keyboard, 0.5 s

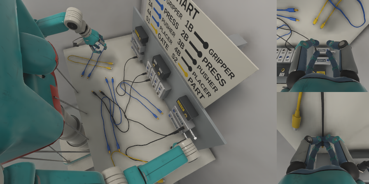R 259 749 63, 16 99 5, 42 -11 90, 7, tips 0 -8 122, 8 0 122, 0 12 124, -14 0 124. L -159 603 598, 40 90 17, -87 31 39, 31, tips 0 22 123, 22 0 123, 0 -22 123, -22 0 123. Base. Camera 764, 8 88 47, 100 -9 0

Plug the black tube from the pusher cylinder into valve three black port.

R> r10 x7 thumb 0 2 -2 index -2 0 -3 middle 0 -3 -3 ring 3 0 -4
